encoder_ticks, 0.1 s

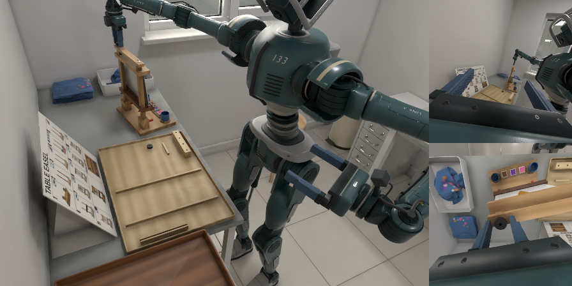R joints 93 76 -72 53 -103 107 -32, 396 -666 361, 0 0 -100, -11 99 0, 38. L joints 88 114 -100 108 8 78 -104, 301 380 443, 34 -93 14, -94 -35 0, 110. Torso joints 500. Base. Camera 750 706 876, -43 -66 -61, -86 51 6
3103,2914,1231,2648,880,3263,1689,38,3049,3349,910,3271,2137,2939,869,110,500,0,0,2048

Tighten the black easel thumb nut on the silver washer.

3104,2912,1232,2646,880,3264,1689,38,3049,3349,910,3271,2137,2939,869,110,500,0,0,2048
